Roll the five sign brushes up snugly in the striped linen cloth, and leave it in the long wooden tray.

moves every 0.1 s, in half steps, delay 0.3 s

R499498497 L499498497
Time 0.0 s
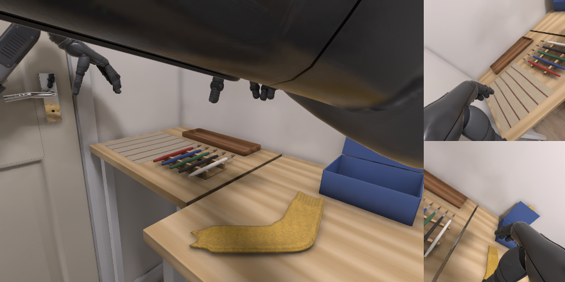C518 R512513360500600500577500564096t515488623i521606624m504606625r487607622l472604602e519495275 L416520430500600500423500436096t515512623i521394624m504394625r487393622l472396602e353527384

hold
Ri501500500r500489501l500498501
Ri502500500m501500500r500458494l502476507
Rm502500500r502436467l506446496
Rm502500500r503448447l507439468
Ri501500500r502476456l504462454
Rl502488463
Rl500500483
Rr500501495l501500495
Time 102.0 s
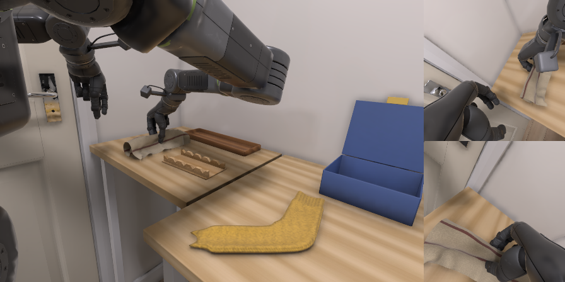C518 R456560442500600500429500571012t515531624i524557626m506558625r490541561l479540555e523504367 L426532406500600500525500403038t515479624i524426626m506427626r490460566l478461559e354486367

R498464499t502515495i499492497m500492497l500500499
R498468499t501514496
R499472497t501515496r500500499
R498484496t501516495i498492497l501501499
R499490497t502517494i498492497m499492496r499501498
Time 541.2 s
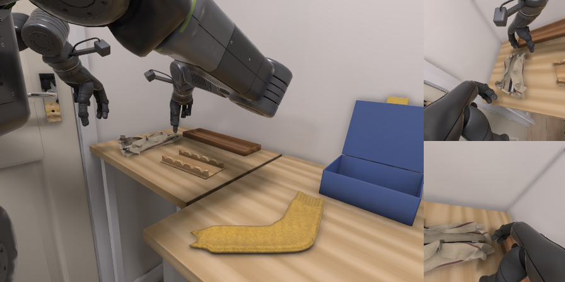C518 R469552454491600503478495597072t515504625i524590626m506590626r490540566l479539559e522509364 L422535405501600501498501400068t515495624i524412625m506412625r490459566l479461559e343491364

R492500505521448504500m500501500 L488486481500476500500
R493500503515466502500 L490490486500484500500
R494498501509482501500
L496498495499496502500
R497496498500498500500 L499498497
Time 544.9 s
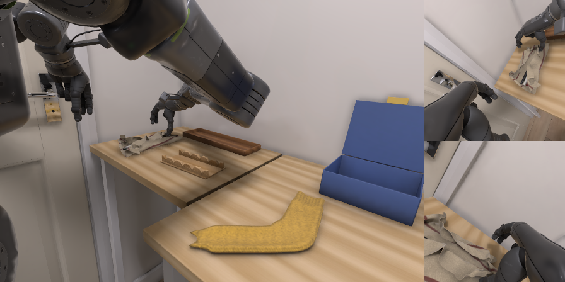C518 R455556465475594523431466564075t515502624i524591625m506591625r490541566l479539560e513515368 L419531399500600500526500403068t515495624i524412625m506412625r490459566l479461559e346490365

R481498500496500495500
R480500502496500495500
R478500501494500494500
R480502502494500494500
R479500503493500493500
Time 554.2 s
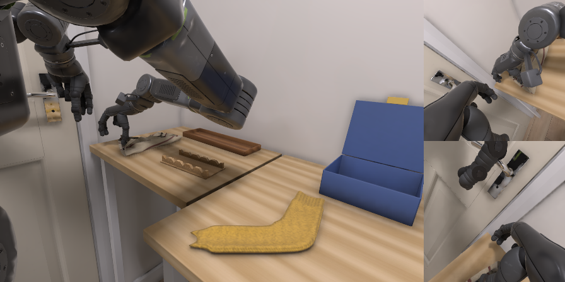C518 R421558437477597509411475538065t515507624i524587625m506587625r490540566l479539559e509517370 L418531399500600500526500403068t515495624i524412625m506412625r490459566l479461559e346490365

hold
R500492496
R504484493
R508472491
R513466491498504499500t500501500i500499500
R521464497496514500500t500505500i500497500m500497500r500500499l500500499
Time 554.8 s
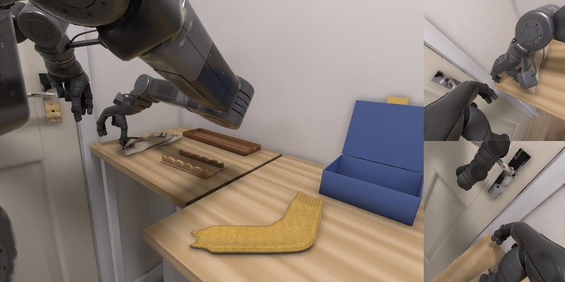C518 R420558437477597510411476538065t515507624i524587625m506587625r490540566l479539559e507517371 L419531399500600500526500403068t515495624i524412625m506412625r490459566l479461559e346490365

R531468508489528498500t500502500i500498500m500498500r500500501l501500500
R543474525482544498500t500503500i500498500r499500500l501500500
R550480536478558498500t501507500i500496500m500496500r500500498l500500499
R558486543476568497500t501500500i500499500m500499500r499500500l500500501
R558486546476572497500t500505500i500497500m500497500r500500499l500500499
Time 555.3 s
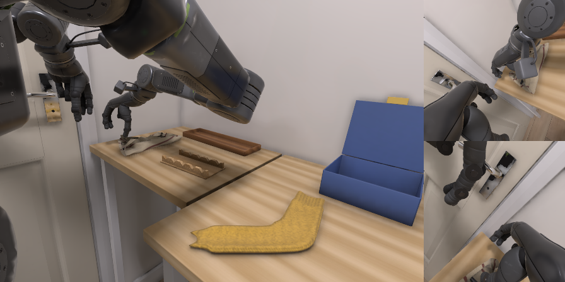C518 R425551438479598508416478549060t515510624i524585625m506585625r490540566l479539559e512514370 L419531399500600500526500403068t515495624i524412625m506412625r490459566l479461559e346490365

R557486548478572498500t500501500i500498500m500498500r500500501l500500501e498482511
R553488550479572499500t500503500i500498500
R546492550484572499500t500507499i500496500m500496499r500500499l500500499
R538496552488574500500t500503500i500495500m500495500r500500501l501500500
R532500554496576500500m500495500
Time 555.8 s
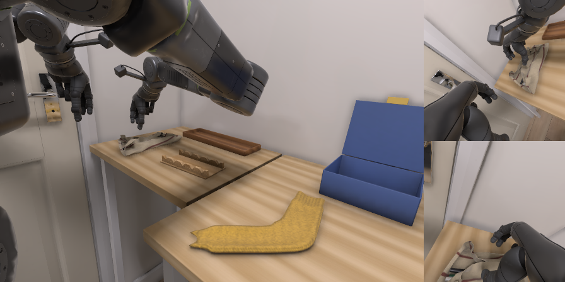C518 R440548449483598499457494590052t515515625i524581625m506582625r490540565l479539559e513510371 L418531399500600500526500403068t515495624i524412625m506412625r490459566l479461559e346490365

R527500555498576499500t500502500m500498500r500500501
R525502554501574498500t500501500i500498500m500499500
R521500549501568498500t500502500m500499500
R516500538501554498500t500506499i500496499m500496499r500500498l500500499
R510500525501536498500t499500500i500499500m500500501r500501500l500500501
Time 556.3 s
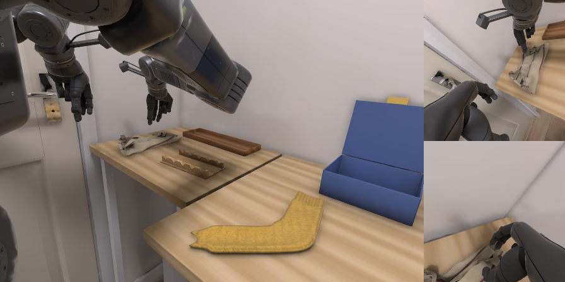C518 R449548462482598502518501598043t515519624i524576625m506576625r490540566l479539559e506510376 L418531399500600500526500403068t515495624i524412625m506412625r490459566l479461559e346490365

R505498510501518498500t500505499i500497500m500498500r500500499l500500499
Rt500498501i500500501r500500501l500500501
hold
R497498498i500501500
Rt500499500
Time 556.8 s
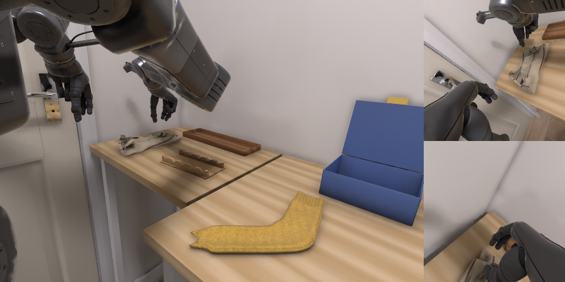C518 R453549470485598508550500587036t515523624i524573625m506574625r490540565l479539559e495510381 L418531399500600500526500403068t515495624i524412625m506412625r490459566l479461559e346490365

hold
L501500503500504500500t500499500i500501500m500501500
L508504510499512502500
L518512523500528504500t500498500i500499500
L530520535500544507500t501493500i500502500m500502500
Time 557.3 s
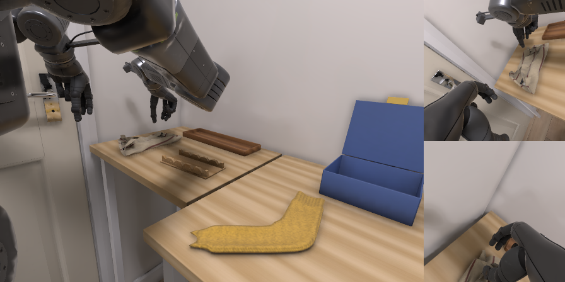C518 R452549470485599509550500587038t515521625i524573625m506573625r490540566l479539560e495510381 L419531399500600500526500403068t515495624i524412625m506412625r490459566l479461559e346490365

L536526548502556508500t500497500m500502500
L541530554503562511500t500495500i500505500m500505500e512494503
L540530556503564511500t500495500i500505500m500505500e517494503
L541532554504562509500i500505500m500505500e519500503
L536532551505556508500t500496500i500505500m500505500e522508502
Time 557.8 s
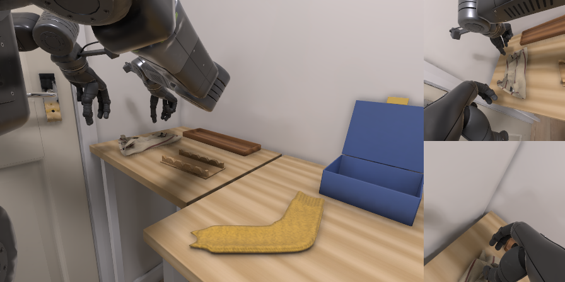C518 R452549470485599509550500587038t515520625i524573625m506573625r490540566l479539560e495510381 L425536408495600501494500400061t515490624i524414625m506414625r490459566l479461559e347490366

Re503494502 L531536548506550506500t500496500i500505500m500505500e525512502
L528534546504544505500i500505500m500505500
L524532541505540503500t500497500i500505500m500505500
L520526532505532503500t500501500i500501500m500501500
L514520523505524503500t500496500i500502500m500502500
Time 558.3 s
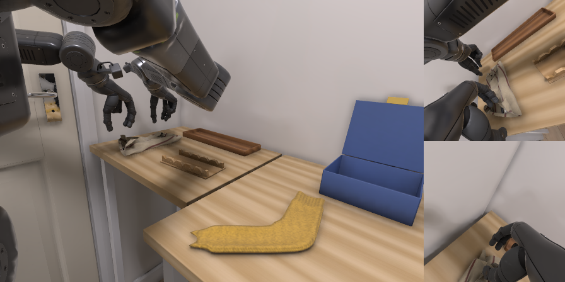C518 R452549470485599508550500587038t515520625i524573625m506573625r490540566l479539560e495510381 L434545421488599507449500414047t515484624i524422625m506422625r490459566l479461559e353490366

L509510513503514502500t500499500i500502500
L503504507t500498500
L500500500501502498500t500493499i500505499m500505499r500500498l500500499
Lt500499500i500501500m500501500r500501500l500501500
Li500499500r500500501
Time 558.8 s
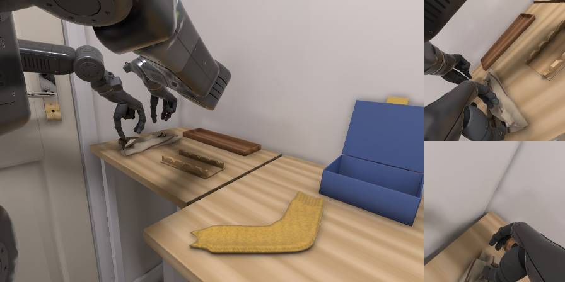C518 R453549470485599508550500587038t515520625i524573625m506573625r490540566l479539560e495509381 L438550428487598512432500426040t515481624i524426625m506426625r490459566l479461559e358493366

L499498497500500500500r500500501l500500501
L501510498501500503500m500499500
L503524499502500504500
L504534498
L503534499503500502500e515536491
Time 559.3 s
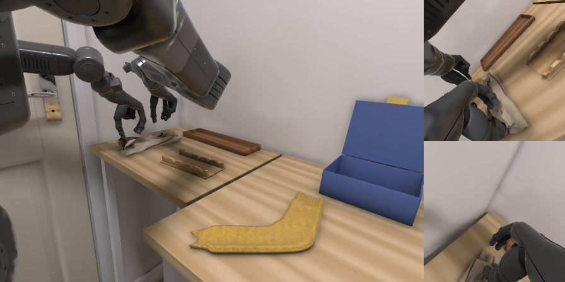C518 R452549470485599508550500587038t515520625i524573625m506573625r490540566l479539560e495509381 L438550428488598512432501427037t515479624i524427625m506427625r490460566l478461560e358493366

L500520500503500502500e510530492
L499508497
hold
Lt500498500i500503500m500502500
Lt500495500i500505500m500505500
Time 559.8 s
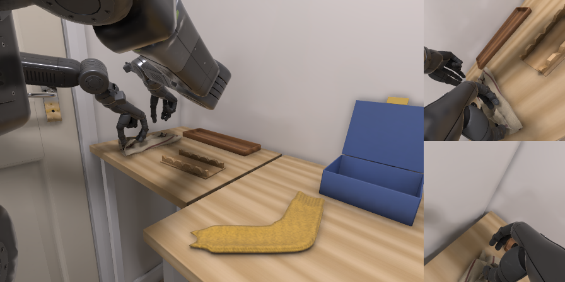C518 R452549470485599508550500587038t515520625i524573625m506573625r490540566l479539560e495509381 L439557429485598514432500427038t515479624i524427625m506427625r490460566l478461560e361499365

hold
Lt500496500i500505500m500505500
Lt500497500i500505500m500505500
Lt500497500i500505500m500505500
Lt500497500i500505500m500505500
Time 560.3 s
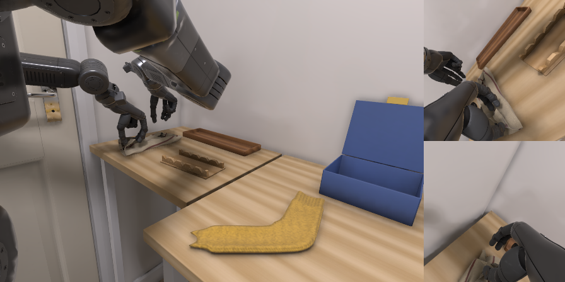C518 R452549470485599508550500587038t515520625i524573625m506573625r490540566l479539560e495509381 L439557429485598514432500427029t515475624i524431625m506431625r490460566l478461560e361499365

Lt500496500i500505500m500505500
Lt500496500i500505500m500505500
Lt500496500i500505500m500505500
Lt499496500i500505500m500505500
Lt499496500i500505500m500505500
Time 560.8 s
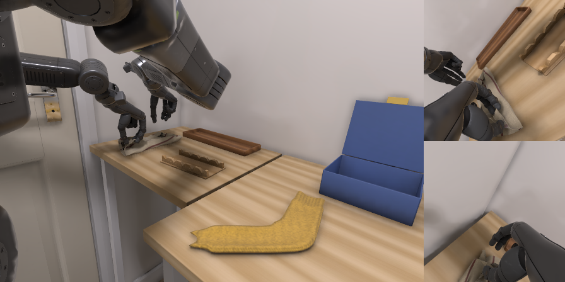C518 R452549470485599508550500587038t515520625i524573625m506573625r490540566l479539560e495509381 L439557429485598514432500427017t515471624i524439625m506439625r490460566l478461560e361499365

Lt500496500i500506500m500505500
Lt500496500i500506500m500505500
Lt500496500i500506499m500505500
Lt500496500i500506498m500505500
Lt500495500i500504499m500505500
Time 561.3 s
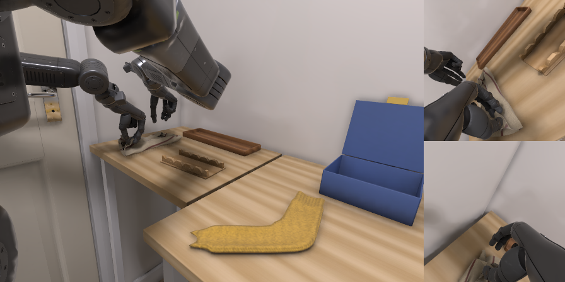C518 R452549470485599508550500587038t515520625i524573625m506573625r490540566l479539560e495509381 L439557429485598514432500427003t515465624i524447626m506447625r490460566l478461560e361499365

Lt500494500
Lt500493500
Lt500492499
Lt501491497i498503499m499505497l501500499
Lt501487495i498505498m499507496r500500497l501500497
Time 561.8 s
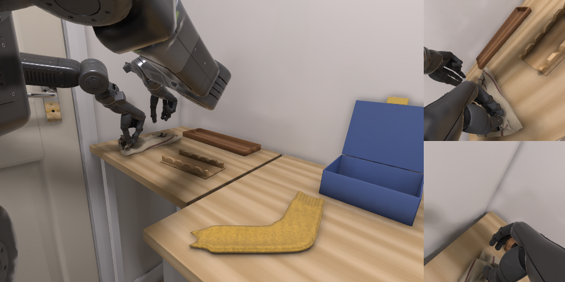C518 R452549470485599508550500587038t515520625i524573625m506573625r490540566l479539560e495509381 L439557429485598514432500427000t515462626i525451625m507451627r490460566l478461560e361499365

Lt502484494i497507497m499509495
Lr500500497l501500497
Lr500500497l501500497
Lr500500497
Lr500500497l500500498
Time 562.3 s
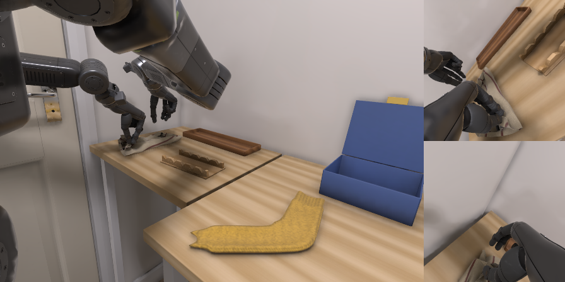C518 R452549470485599508550500587038t515520625i524573625m506573625r490540566l479539560e495509381 L439557429485598514432500427000t515461625i524453625m507451627r490460563l479461557e361499365

Lr500500497l500500498
Ll500500498
Lr500499497l500499498
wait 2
Lr499499499l500499499
hold
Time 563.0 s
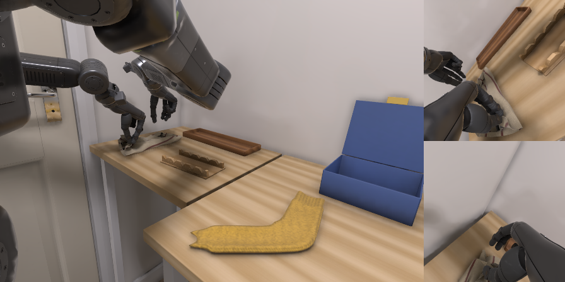C518 R452549470485599508550500587038t515520625i524573625m506573625r490540566l479539560e495509381 L439557429485598514432500427000t515461625i524453625m508451627r491459558l479460552e361499365

Lr499499499l500499499
Lr500498499
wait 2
L494496498498500499500
L487494501498500496500
L479494503496500495500
L475494506496500495500
L473494505494500494500
L474494507494500491500
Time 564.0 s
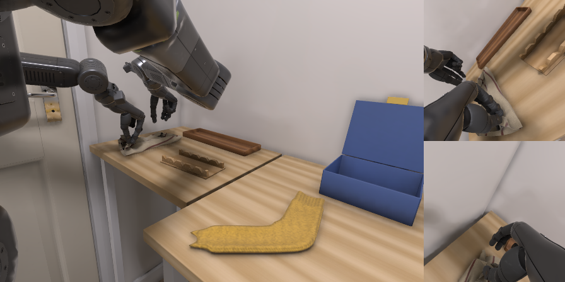C518 R453549470485599508550500587038t515520625i524573625m506573625r490540566l479539560e495509381 L438557429486598513432500427000t515461625i524453625m508451627r490457556l478459551e360499365

L474500507494500491500
L474506507494500491500
L474510507493500493500
L476510508493500493500
L480508506493500493500
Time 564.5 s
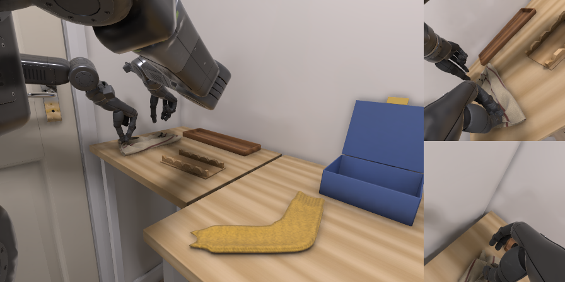C518 R452549470485599508550500587038t515520625i524573625m506573625r490540566l479539560e495509381 L432557431491599509432500427000t515461625i524453625m508451627r490457556l478459551e355500364

L483504504494500494500
hold
hold
L499498497
hold
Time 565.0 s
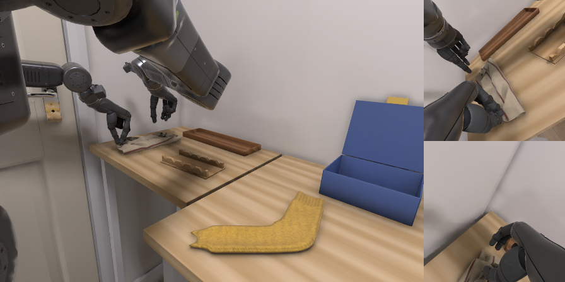C518 R452549470485599508550500587038t515520625i524573625m506573625r490540566l479539560e495509381 L428559433497600503432500427000t515461625i524453625m508451627r490457556l478459551e352502364

hold
L494504501499500497500
L488508504498500496500
L484512507498500496500
L485510505498500496500
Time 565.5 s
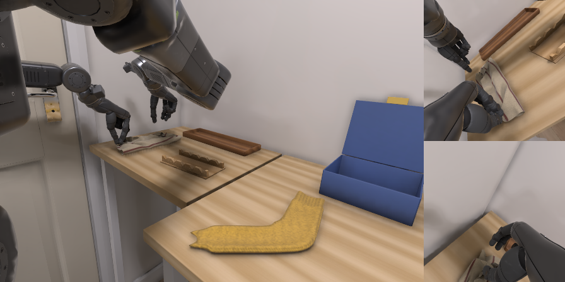C518 R453549470485599508550500587038t515520625i524573625m506573625r490540566l479539560e495509381 L427559433497600502432500427000t515461625i524453625m508451627r490457556l478459551e352502363

L492506502t501489496i499502499m498505496r500501502l500501501
Lt501496498i500496500m499498498r500501503l501501503
Lt500501499i501490502m499494499r500502508l501502507
L499498497t501503499i500492500m500494499r500501505l500501505
Li500493500m500495499
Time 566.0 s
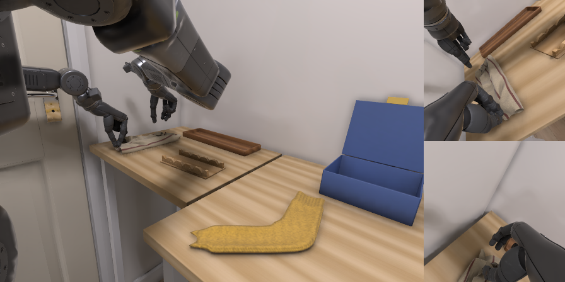C518 R452549470485599508550500587038t515520625i524573625m506573625r490540566l479539560e495509381 L425562434500600500432500427000t515461625i524453625m507451627r490457556l478459551e352504363

Lt500502500i500498500r500500502l500500502
Lm500499500
Lt500503500i500497500m500497500r500500502
Lm500497501r500500502l501500502
Lt500503500
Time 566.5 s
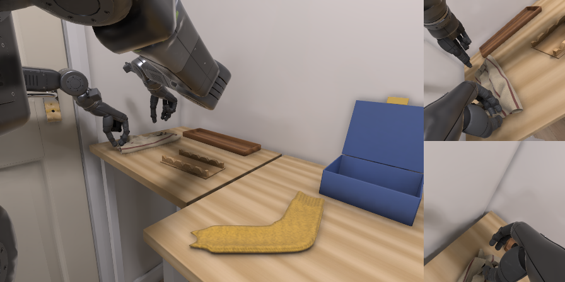C518 R452549470485599508550500587038t515520625i524573625m506573625r490540566l479539560e495509381 L425562434500600500432501427004t515463624i524443625m506443625r490459563l478461557e352504363

Lr500501501l500500501
Lt500504501i500497501m500497500
Li500496501m500497500
Lt500503500
hold
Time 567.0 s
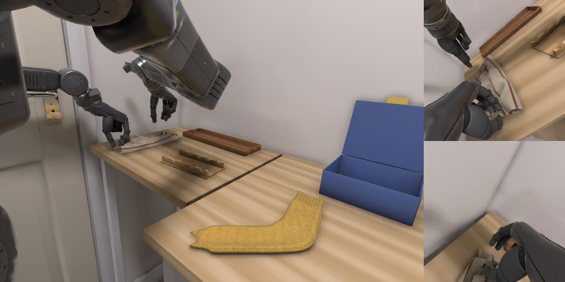C518 R452549470485599508550500587038t515520625i524573625m506573625r490540566l479539560e495509381 L425562434500600500432501427010t515466624i524441625m506440626r490459566l479461560e352504363

Li500498500
hold
Lt500502500i500497499m500498500
L499494497t500503501i500497500m500496500
L499490497502500501500t500503500i500498500m500497500
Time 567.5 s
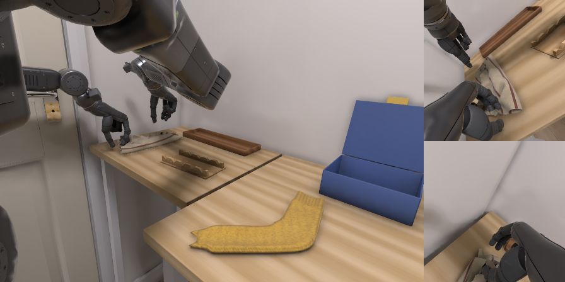C518 R452549470485599508550500587038t515520625i524573625m506573625r490540566l479539560e495509381 L425562434500600500432501427017t515469624i524437626m507437626r490460566l478461560e352504363

L497480498502500504500t500504500i500496500m500496500
L495472497506500506500t500502500i500498500m500498500
L496464500506500509500t500504500i500496500m500496500
L496462502508500510500t500502500i500498500m500498500
L499458513511500512500t500505500i500496500m500496500e510466511
